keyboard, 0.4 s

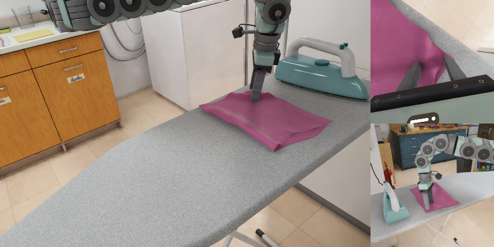R 173 403 785, -13 98 13, 16 -11 98, 56. Base. Camera 1302, -5 54 84, 100 10 0

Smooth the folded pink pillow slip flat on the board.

> d4 r1 w4 x1
